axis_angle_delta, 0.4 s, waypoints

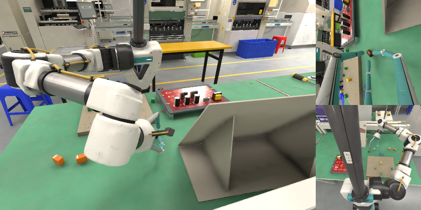R 575 -55 20, -64 46 -61, 37 -51 -77, 30, tips 0 -22 199, 19 11 200, -18 11 200. Base. Camera 982 -176 398, -81 26 -53, 30 95 0

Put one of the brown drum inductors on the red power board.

position: -1.8 1.5 -2.0; rotation: -0.20 0.44 -0.87 0.7; gripper: 3.0; thumb: 0.0 0.0 0.0; index: 0.0 0.0 0.0; middle: 0.0 0.0 0.0
base: 0.0 0.0 0.0
